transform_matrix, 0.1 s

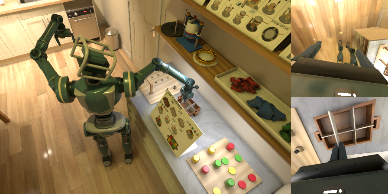R 87 -671 96, 0 -1 -100, -90 -44 0, 2. L 530 262 418, 0 0 -100, 0 -100 0, 110. Base. Camera -757 -210 1274, 61 -9 -79, -13 -99 1
right matrix: 0.436 -0.900 0.004 0.087 -0.900 -0.436 -0.007 -0.671 0.008 -0.001 -1.000 0.096; gripper: 0.002
left matrix: 1.000 0.000 0.000 0.530 0.000 -1.000 0.000 0.262 0.000 0.000 -1.000 0.418; gripper: 0.110
base: 0.000 0.000 0.000

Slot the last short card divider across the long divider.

right matrix: 0.437 -0.900 0.004 0.088 -0.900 -0.437 -0.008 -0.671 0.009 0.000 -1.000 0.090; gripper: 0.000
